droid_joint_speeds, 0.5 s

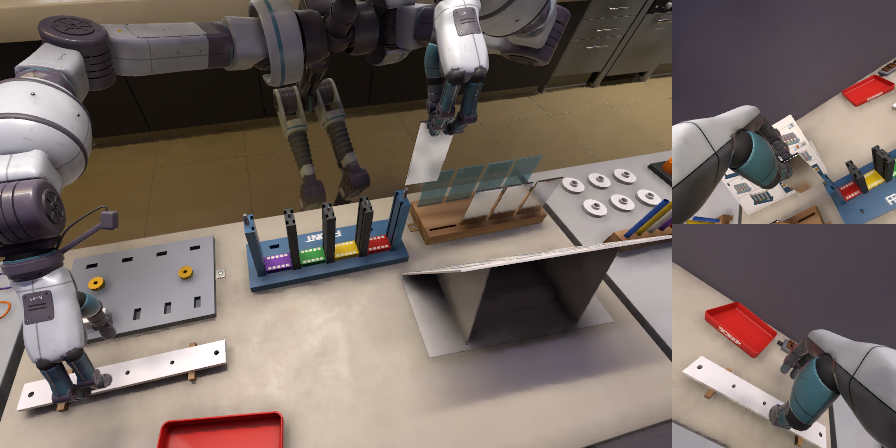R joints -11 111 41 71 101 -49 8, 820 -722 102, 3 0 -100, 98 -18 3, 59, tips 22 19 153, 30 98 155, 5 98 154. L joints 139 16 -64 91 67 -101 58, 762 -99 343, 4 -1 -100, -98 18 -4, 0, tips 22 -48 153, 30 -67 155, 6 -69 154. Torso joints 281. Camera 1136 -459 669, -57 27 -78, 40 91 2

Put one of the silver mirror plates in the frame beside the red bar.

[0.01, 0.00, 0.00, 0.00, 0.00, -0.01, 0.00, 0.50, 0.000, 0.000, 0.000, 0.000, 0.000, 0.000, 0.000, 0.000, 0.000, 0.11, -0.18, -0.17, -0.15, 0.04, 0.12, 0.11, 1.00, 0.000, 0.000, 0.000, 0.000, 0.000, 0.000, 0.000, 0.000, 0.000, -0.004]
